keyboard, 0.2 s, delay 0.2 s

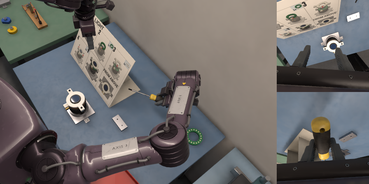R 126 914 536, -46 85 25, -24 15 -96, 32. L -159 675 654, -1 100 0, 22 1 -98, 56. Base. Camera 1937, 3 85 53, 100 -4 0

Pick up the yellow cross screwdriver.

R> a7 r9 s6 i5 q6 j1 x32 L> f1 s8 e6
